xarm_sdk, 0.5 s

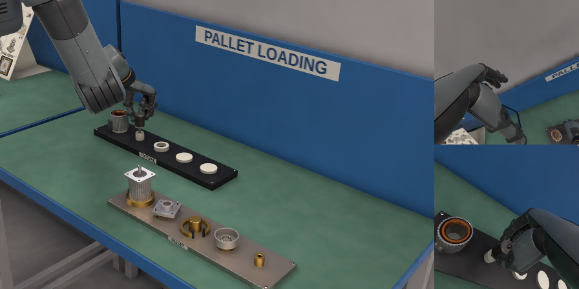R 550 -113 99, 0 1 -100, 94 -34 0, 22, tips 17 26 123, 25 65 125, 6 65 125, -13 42 56. L 578 -54 647, 0 0 -100, -100 0 0, 96, tips 17 13 122, 29 -106 123, 6 -107 125, -18 -107 121. Camera -696 -1005 769, 80 40 -45, 47 -88 5
right.set_servo_cartesian([549.5, -113.4, 98.9, -179.9, -0.5, 70.0])
right.set_gripper_position(196)
right.move_thumb(16.6, 26.1, 123.1)
right.move_index(25.1, 64.7, 124.6)
right.move_middle(5.6, 64.7, 124.6)
right.move_ring(-13.5, 42.2, 56.5)
left.set_servo_cartesian([577.7, -53.7, 646.7, 180.0, 0.0, -90.0])
left.set_gripper_position(850)
left.move_thumb(16.8, 12.6, 122.0)
left.move_index(29.1, -106.0, 123.5)
left.move_middle(5.6, -106.9, 124.6)
left.move_ring(-18.0, -107.0, 121.0)

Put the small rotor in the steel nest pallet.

right.set_servo_cartesian([550.3, -113.7, 118.2, -179.9, -0.4, 70.0])
right.set_gripper_position(65)
right.move_thumb(17.6, 39.7, 120.2)
right.move_index(24.2, 57.6, 122.4)
right.move_middle(5.6, 58.7, 122.1)
right.move_ring(-13.4, 42.2, 56.4)
left.set_servo_cartesian([577.5, -54.0, 647.0, 180.0, 0.0, -90.0])
